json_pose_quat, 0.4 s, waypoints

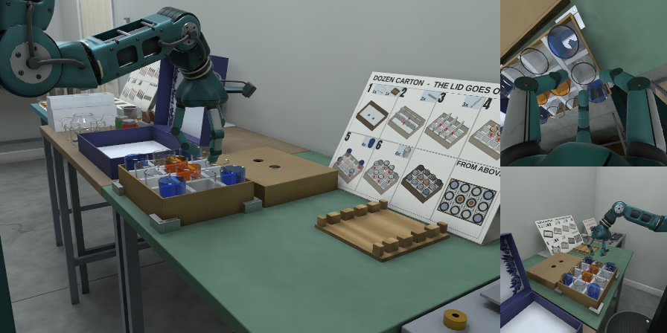R 352 17 135, 1 0 -100, -96 -29 -1, 42, tips 0 -36 153, 32 18 152, -13 7 146. Base. Camera -221 -672 363, 69 67 -28, 70 -71 0
{"arm": {"position": [0.352, 0.017, 0.135], "rotation": [0.004, -0.803, 0.596, -0.002], "gripper": 0.042, "thumb": [0.000, -0.036, 0.153], "index": [0.032, 0.018, 0.152], "middle": [-0.013, 0.007, 0.146]}, "base": [0.000, 0.000, 0.000]}

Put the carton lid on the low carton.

{"arm": {"position": [0.410, 0.031, 0.134], "rotation": [0.001, -0.845, 0.535, -0.001], "gripper": 0.036, "middle": [-0.003, 0.002, 0.141]}}
